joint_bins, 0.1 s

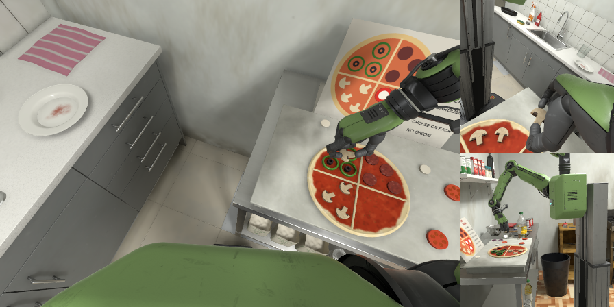R joints -48 140 109 45 61, 368 -248 1117, -18 -2 -98, -13 99 0, 18, tips 16 23 107, 17 68 108, 6 45 64, -10 43 57. Torso joints 848. Camera 114 3 1584, 47 3 -88, 7 -100 0

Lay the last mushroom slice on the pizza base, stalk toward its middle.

128 128 128 128 128 8 128 128 128 128 128 128 128 128 128 128 128 128 118
